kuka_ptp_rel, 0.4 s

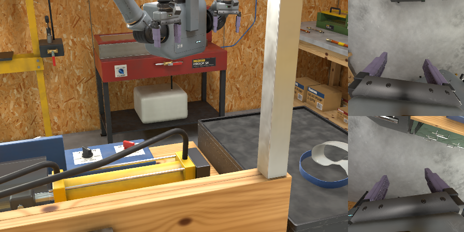R joints 5 142 14 112 -80 54 -54, 351 -401 1223, 3 1 -100, -6 -100 -1, 94. L joints 153 16 -105 113 -61 56 -25, 320 6 1210, 0 -6 -100, -64 -76 4, 94. Torso joints 438. Base. Camera 1570 -1536 1581, -67 64 -38, 70 72 -2

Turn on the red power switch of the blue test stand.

R: PTP_REL {A1 0.09, A2 -0.05, A3 -0.02, A4 0.13, A5 -0.04, A6 0.00, A7 0.03}
L: PTP_REL {A1 -0.02, A2 0.05, A3 0.08, A4 0.11, A5 0.02, A6 0.01, A7 0.12}
SET_base({forward 26.1, left -73.5, turn_left 11.67})
